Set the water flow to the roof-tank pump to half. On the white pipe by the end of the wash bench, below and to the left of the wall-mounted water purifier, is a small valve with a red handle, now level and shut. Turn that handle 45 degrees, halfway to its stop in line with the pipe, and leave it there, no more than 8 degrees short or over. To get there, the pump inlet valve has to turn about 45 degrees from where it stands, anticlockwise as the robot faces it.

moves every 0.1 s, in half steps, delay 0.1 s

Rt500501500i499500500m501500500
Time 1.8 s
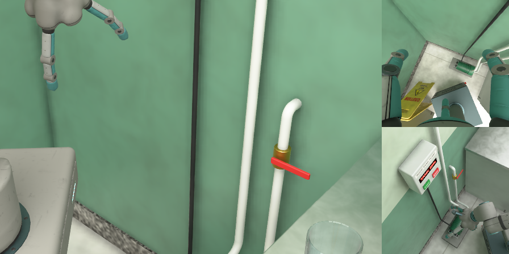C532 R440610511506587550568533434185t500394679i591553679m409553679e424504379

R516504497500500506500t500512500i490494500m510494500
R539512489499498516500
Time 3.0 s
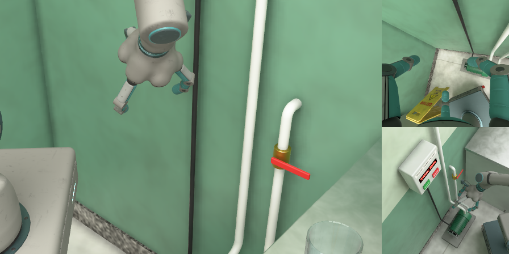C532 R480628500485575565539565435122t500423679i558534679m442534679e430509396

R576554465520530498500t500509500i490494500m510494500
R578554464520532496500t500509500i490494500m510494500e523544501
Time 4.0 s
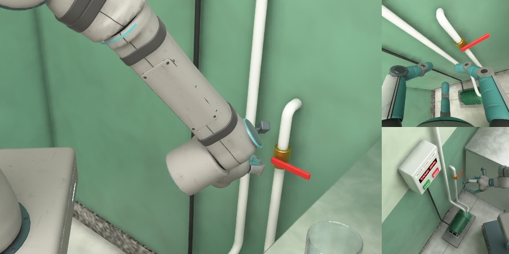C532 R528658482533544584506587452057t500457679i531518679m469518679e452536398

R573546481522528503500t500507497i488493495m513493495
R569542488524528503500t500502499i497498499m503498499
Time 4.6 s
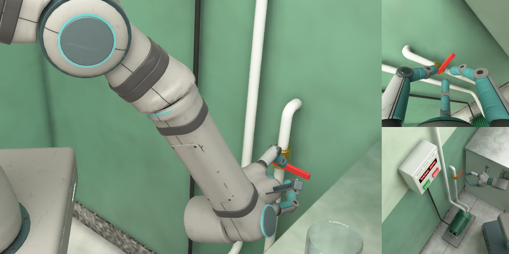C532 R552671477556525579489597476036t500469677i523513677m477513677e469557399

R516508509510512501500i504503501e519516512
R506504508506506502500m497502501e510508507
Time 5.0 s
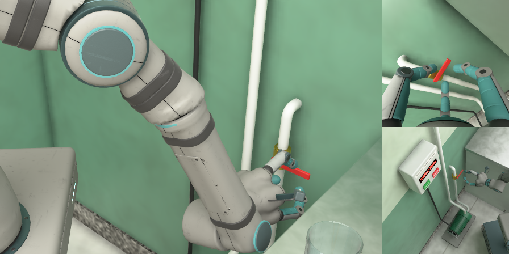C532 R555672478562521575486598484047t500466679i529517679m471517679e474561402

hold
hold
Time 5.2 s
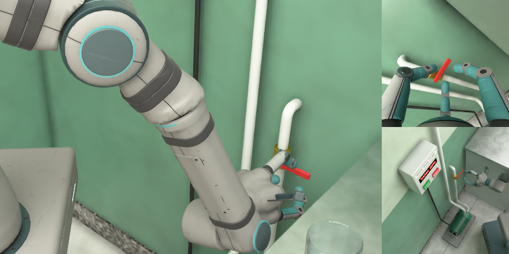C532 R555672479562521575486598484048t500466679i529517679m471517679e474561402

hold
R499498502
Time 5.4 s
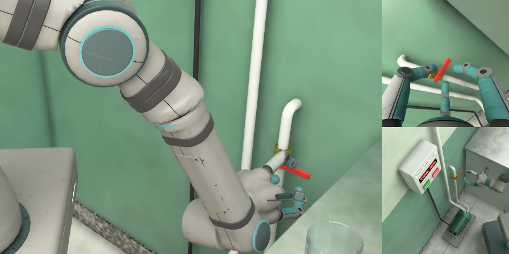C532 R555672479562521575486598484048t500466679i529517679m471517679e474561402

hold
hold
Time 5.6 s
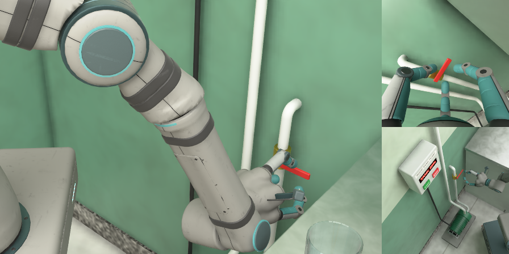C532 R555672479562521575486598484048t500466679i529517679m471517679e474561402

R497500501
hold
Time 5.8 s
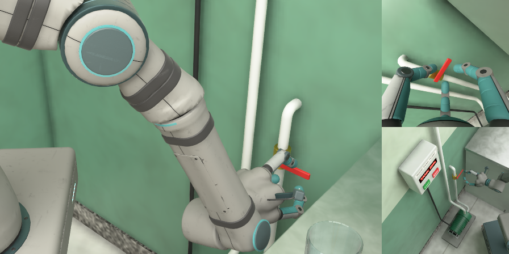C532 R555672479562521575486598484048t500466679i529517679m471517679e474561402

R501500503
R508504507
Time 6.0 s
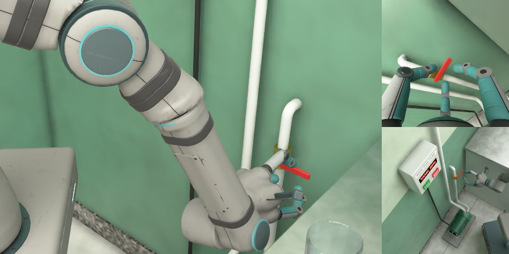C532 R555672479562521575486598484048t500466679i529517679m471517679e473561402

R514508515e517510512
R523512526e528514519
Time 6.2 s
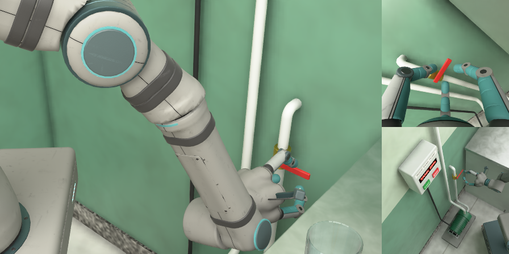C532 R556673480562521575486598484048t500466679i529517679m471517679e474561402

R529516534e525522520
R525514529e515522517
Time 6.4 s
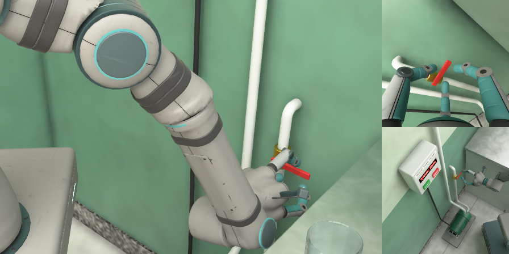C532 R559674484562521575486598484048t500466679i529517679m471517679e477563404

R517510520500502500500
R509504511
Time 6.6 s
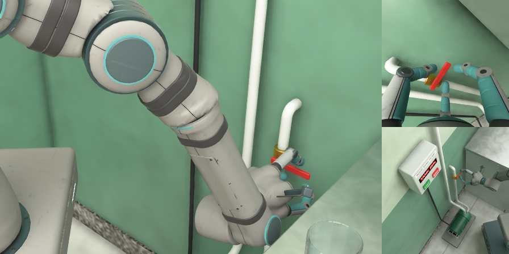C532 R562676487562521575486598484048t500466679i529517679m471517679e479566406

hold
R500500500
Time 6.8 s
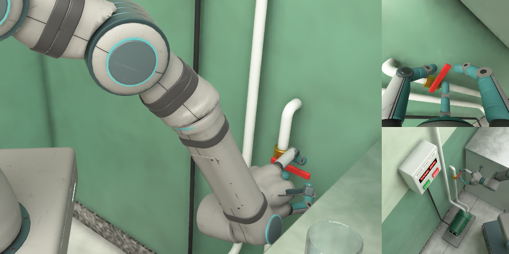C532 R562676488563521575486598484048t500466679i529517679m471517679e479567407

hold
hold
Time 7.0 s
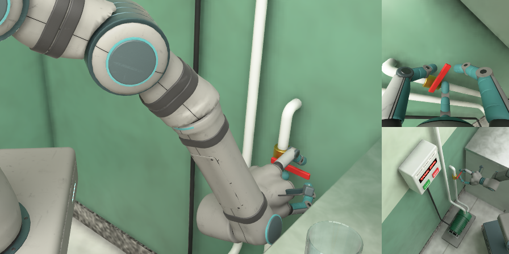C532 R562676488563521575486598484048t500466679i529517679m471517679e479567407

hold
R501500498
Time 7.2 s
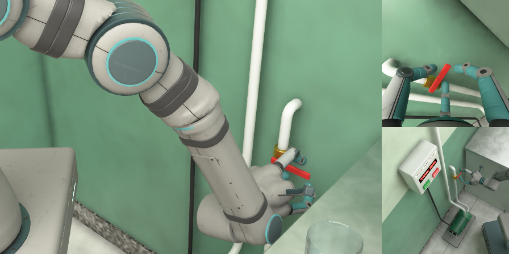C532 R562676488563521575486598484048t500466679i529517679m471517679e479567407

hold
hold
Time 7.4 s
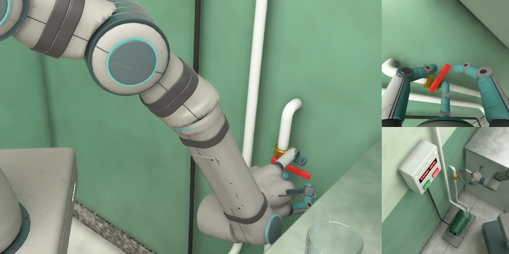C532 R562676487563521575486598484048t500466679i529517679m471517679e479567407

hold
R500500500t500506500i496498500m505497500
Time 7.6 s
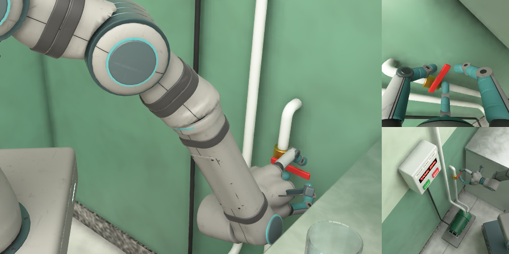C532 R563676487563521575486598484048t500466679i529517679m471517679e479567407

R502500501
Rt500506500i496498500
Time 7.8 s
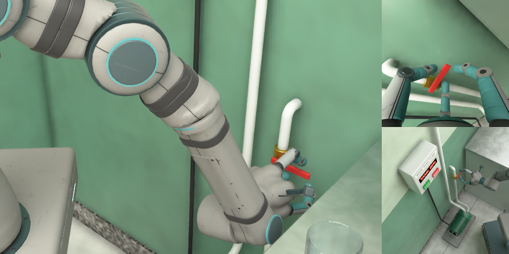C532 R563676487563521575486598484044t500469679i527516679m473516679e479567407

Rt500506500i496497500m505497500
Rt500506500i496497500m505497500
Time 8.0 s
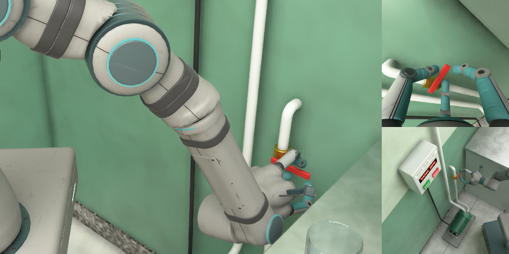C532 R563676487563521575486598484037t500473679i525515679m475514679e479567407

Rt500506500i496497500m505497500
Rt500501499i496498500m505497499
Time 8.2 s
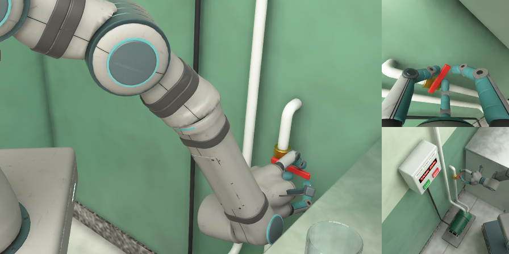C532 R563676487563521575486598484029t500476680i522513679m479512679e479567407

Ri496498500m505497500
R500498500495498494500t500499499i496498500m505497500
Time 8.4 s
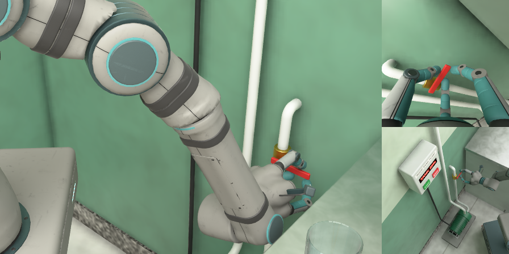C532 R563676487563521575486598484027t500476679i521512679m481511679e479567407

R500492500489496488500i496497500m504498500
R500486500485494481500i496497500
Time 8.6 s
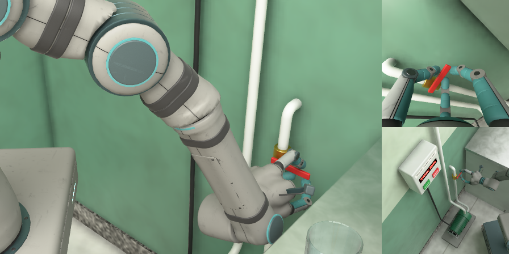C532 R563676487563521575489598481024t500475679i519511679m483510679e479567407

R500480500481494475500i495496499m500500499
R501476503479494474500i494495499m500499499
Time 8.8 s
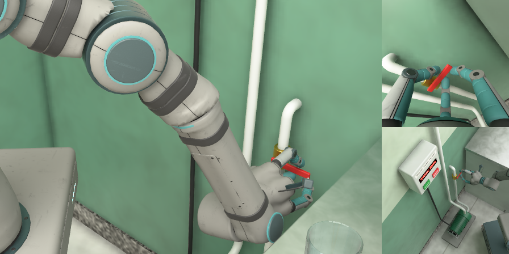C532 R562675487563521575498597475024t500475679i518512680m484510680e479566407

R501476504479492474500i494494498
R497478503479492474500i494494499e496482501
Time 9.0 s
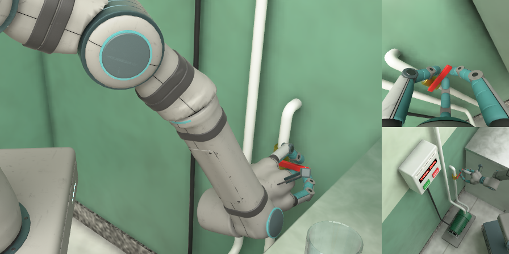C532 R563672488563521575510593465022t500476679i515511680m484510679e477563406

R497478503479492474500i494494498e501478503
R494480505479492474500i494494498e499482502
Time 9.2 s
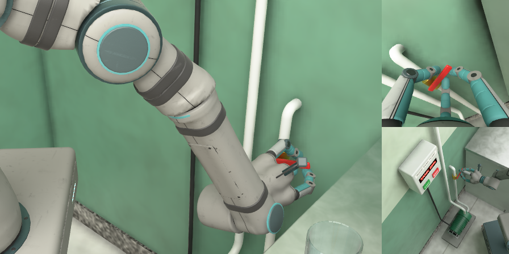C532 R562670488563521575518590459022t500476679i514511681m484510679e477562406

R494480506479492474500i493493498
R493482508479492474500
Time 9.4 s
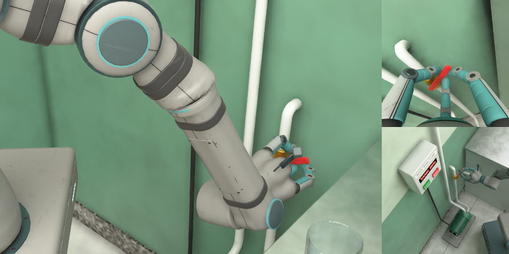C532 R562668488563521575528584453020t500476679i512510681m484510679e477560407

R491484508481492475500i493493498
R492488506483494480500t500504498i493493494m506496497
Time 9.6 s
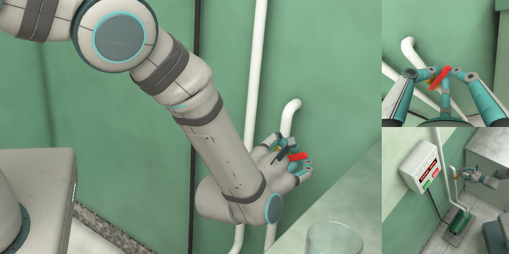C532 R561666489563521575537576447019t500476679i510509681m484510679e476559407

R494492505488496486500t500509496i488490490m511493493
R497496503494498492500t500512495i484488487m515491491
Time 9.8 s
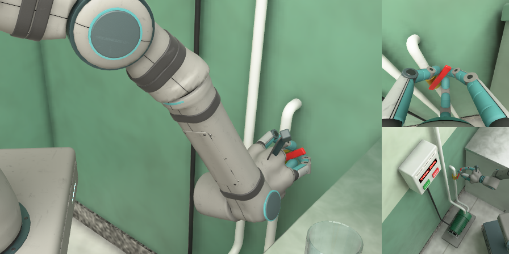C532 R561665490563521575544570444016t500476678i509508680m486509678e475558407

Rt500511495
R496500499t500511495i488488490m509492494
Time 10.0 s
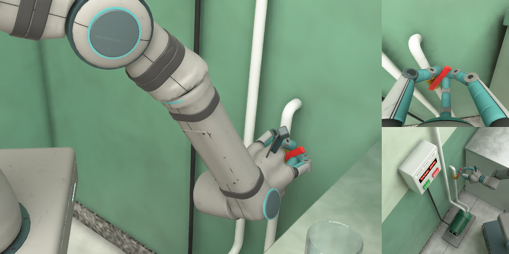C532 R561665490563521575546568443011t500478678i506508678m489509676e474557407

Ri488487490
Rt500508497i491490493m506493496
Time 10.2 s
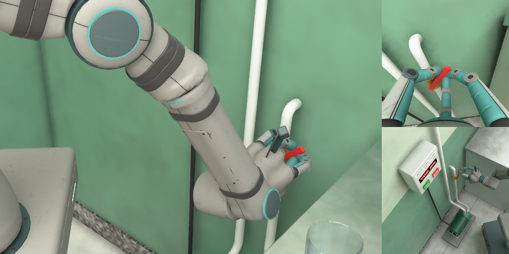C532 R561665490563520575546568443011t500478678i506508678m490509676e474557407

Rt500503499i497497498m502498499
R494500498t500499500i501501500m499501500
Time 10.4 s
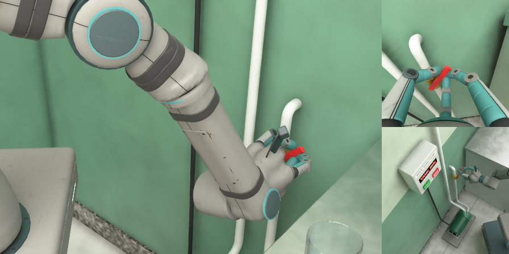C532 R561665490563520575546568443011t500478678i506508678m489509677e474557407

Rt500497500i503501500m497501500
Rt500495499i504501499m496502499
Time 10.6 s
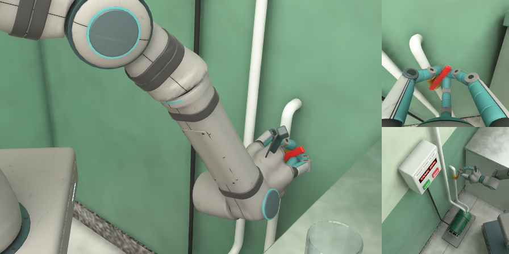C532 R560664490563520575546568443015t500477678i507510679m489511677e474557407

R499502497t500483500i525510499m481508501
Rt500474501i537515498m467515501
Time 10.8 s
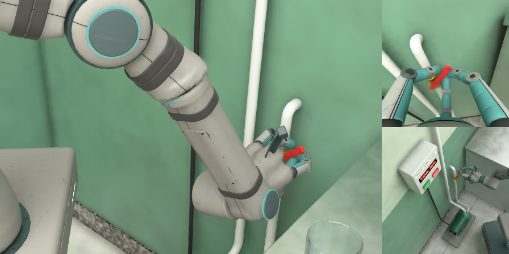C532 R560665490563520575546568443020t500474678i510511678m487512676e474557407

Rt500480501i534515499m472513502
Rt500492500i517507500m485507501
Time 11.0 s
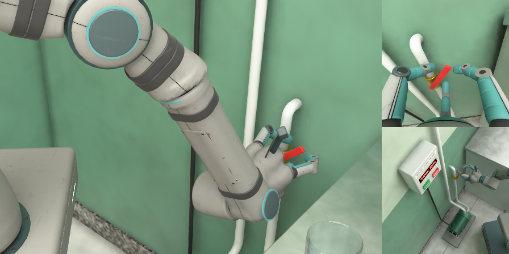C532 R560665490563520575546568443071t500453679i538523677m462522678e474557407

Ri503501501m497501501
Rt500501500
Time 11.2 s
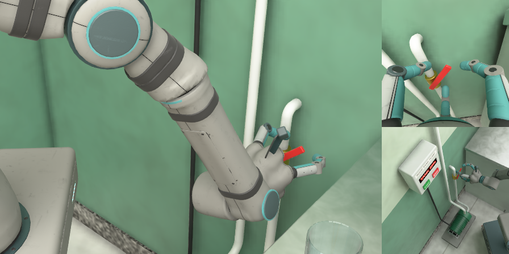C532 R560665490563520575546568443078t500452679i544525678m458524678e474557407

hold
R498500499
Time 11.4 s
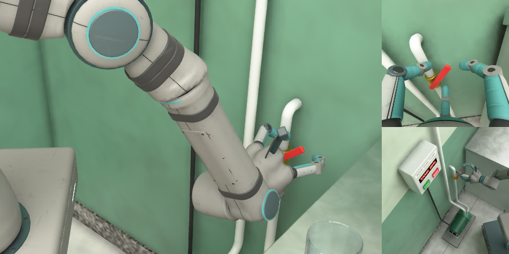C532 R560665490563520575546568443076t500453679i542524678m459524679e474557407

R495500496e510492501
R492500491e510488501
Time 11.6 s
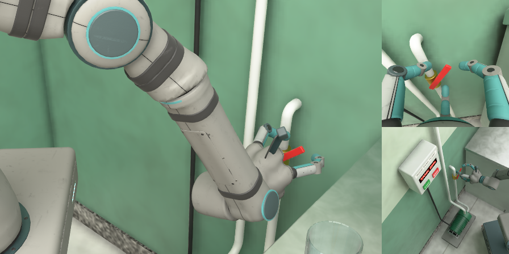C532 R560665489563521575546568443076t500453679i541524678m459524679e475557407

R485500481
R476498469
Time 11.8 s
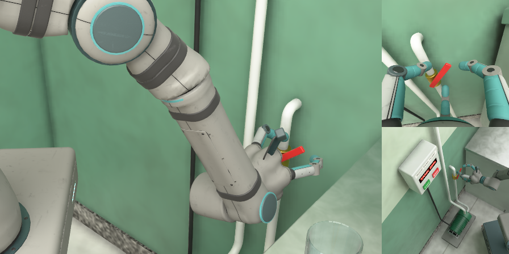C532 R559665488563521575545568443075t500453679i541524678m459524679e475556407

R462500455
R451500443e493476475
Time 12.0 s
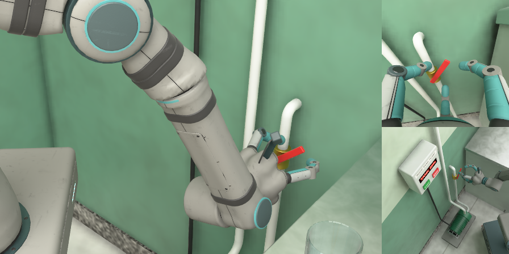C532 R556665484563521575545568443075t500453679i541524678m459524679e474555405

R446500437e500474475
R448498440
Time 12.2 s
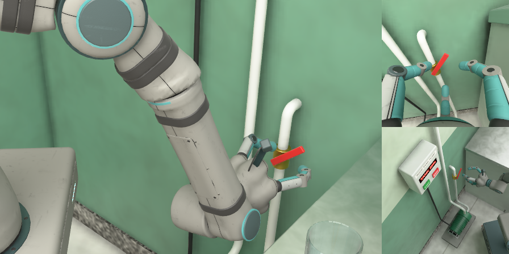C532 R550665477563521575545568443075t500453679i541524678m459524679e473552402

R457500451
R470500463
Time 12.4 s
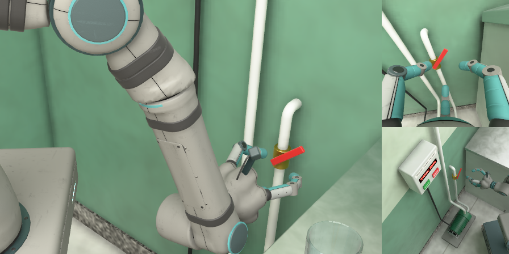C532 R544665470563521575545568443075t500453679i541524678m459524679e473549399

R483500480
hold
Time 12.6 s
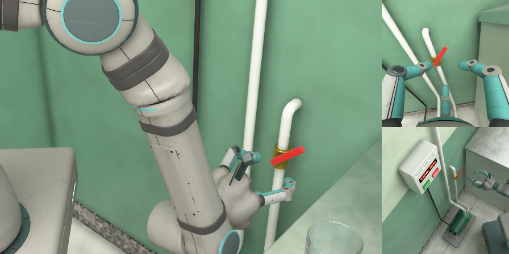C532 R541665467563521575545568443075t500453679i541524678m459524679e472548397

hold
hold
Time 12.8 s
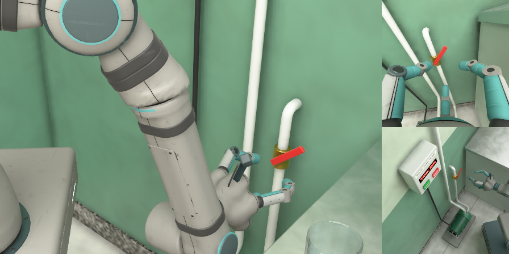C532 R541665467563521575545568443075t500453679i541524678m459524679e472548397

hold
hold
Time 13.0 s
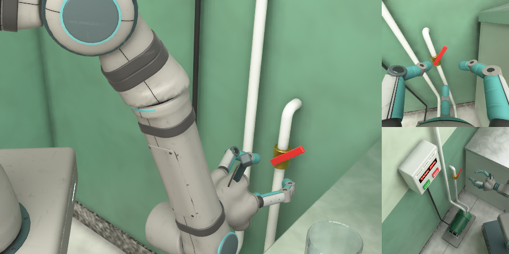C532 R541665467563521575546568443075t500453679i541524678m459524679e472549397

hold
hold
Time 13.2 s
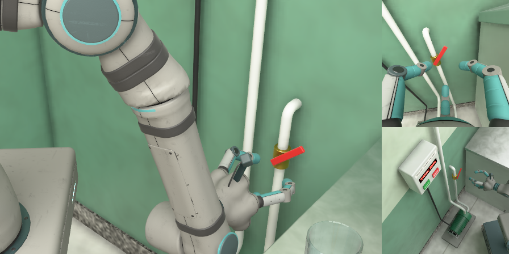C532 R541665467563521575546568443075t500453679i541524678m459524679e472549397

hold
hold
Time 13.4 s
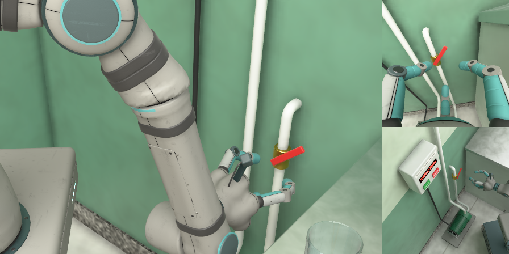C532 R541665467563521575546568443075t500453679i541524678m459524679e472549397

hold
hold
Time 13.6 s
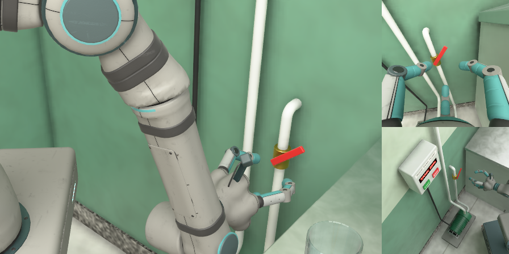C532 R541665467563521575545568443075t500453679i541524678m459524679e472549397

hold
hold
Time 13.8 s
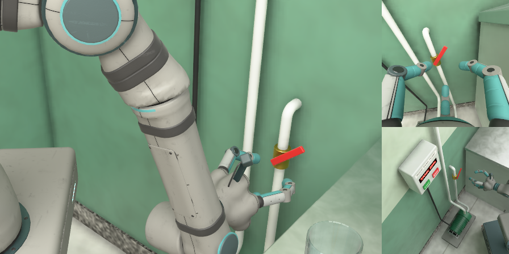C532 R541665467563521575546568443075t500453679i541524678m459524679e472549397

hold
hold
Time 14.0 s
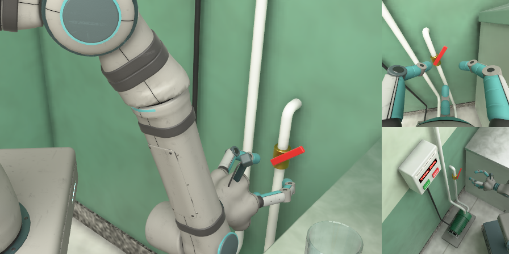C532 R541665467563521575546568443075t500453679i541524678m459524679e472549397

hold
